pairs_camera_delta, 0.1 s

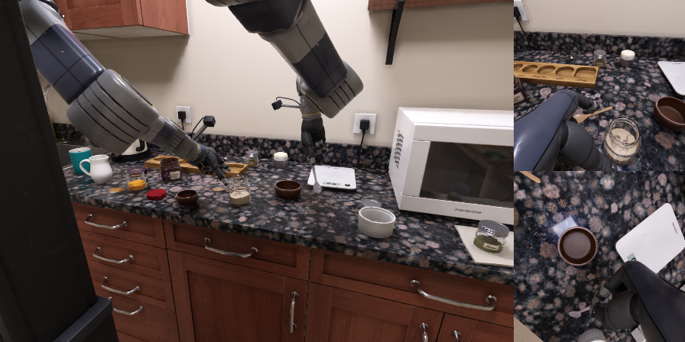R 170 -25 848, 9 91 -41, 11 40 91, 0, tips 15 39 124, 17 51 125, 7 45 62, -10 43 56, -22 42 51. L -100 13 871, 59 73 33, 9 35 -93, 92, tips 16 8 124, 24 -97 127, 6 -101 126, -10 -41 66, -21 -39 60. Base. Camera 409, -1 -94 -35

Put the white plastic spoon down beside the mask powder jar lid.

R: position x=+16 y=+7 z=-5 rotation rx=+1.9 ry=-13.5 rz=-5.4 thumb thumb_x=+1 thumb_y=+8 thumb_z=-3 index index_x=+1 index_y=-8 index_z=-3 middle middle_x=+0 middle_y=-1 middle_z=+1 ring ring_x=+0 ring_y=-1 ring_z=+0 little little_x=+0 little_y=+0 little_z=+0 | L: position x=+0 y=+0 z=+0 grip=+1 thumb thumb_x=+0 thumb_y=+0 thumb_z=+0 index index_x=+0 index_y=-4 index_z=-1 middle middle_x=+0 middle_y=+1 middle_z=+0 ring ring_x=+0 ring_y=+0 ring_z=+0 little little_x=+0 little_y=+0 little_z=+0 | base forward=+0 left=+0 turn_left=+0.0
